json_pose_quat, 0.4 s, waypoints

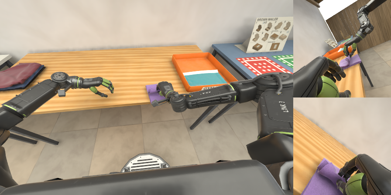R 512 -124 47, 47 11 -88, 87 10 48, 0, tips 17 43 122, 21 60 126, 4 57 125, -13 53 122, -28 55 109. L 485 182 92, -9 -53 -84, -25 83 -50, 31, tips 15 -24 124, 21 -70 125, 4 -70 125, -13 -70 122, -28 -73 109. Base. Head -5 52. Camera 98 -6 526, 61 -6 -79, -9 -100 0
{"right": {"position": [0.512, -0.124, 0.047], "rotation": [0.146, 0.639, 0.728, 0.202], "gripper": 0.000, "thumb": [0.017, 0.043, 0.122], "index": [0.021, 0.060, 0.126], "middle": [0.004, 0.057, 0.125], "ring": [-0.013, 0.053, 0.122], "little": [-0.028, 0.055, 0.109]}, "left": {"position": [0.485, 0.182, 0.092], "rotation": [0.079, 0.108, -0.954, 0.270], "gripper": 0.031, "thumb": [0.015, -0.024, 0.124], "index": [0.021, -0.070, 0.125], "middle": [0.004, -0.070, 0.125], "ring": [-0.013, -0.070, 0.122], "little": [-0.028, -0.073, 0.109]}, "base": [0.000, 0.000, 0.000], "head": [-0.089, 0.906]}

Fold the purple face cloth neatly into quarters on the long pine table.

{"right": {"position": [0.505, -0.125, 0.037], "rotation": [0.185, 0.627, 0.716, 0.244], "thumb": [0.017, 0.055, 0.117], "index": [0.020, 0.048, 0.122], "middle": [0.005, 0.054, 0.123], "ring": [-0.013, 0.054, 0.122], "little": [-0.028, 0.056, 0.109]}, "left": {"index": [0.021, -0.069, 0.125], "middle": [0.004, -0.071, 0.125], "ring": [-0.013, -0.071, 0.122]}}
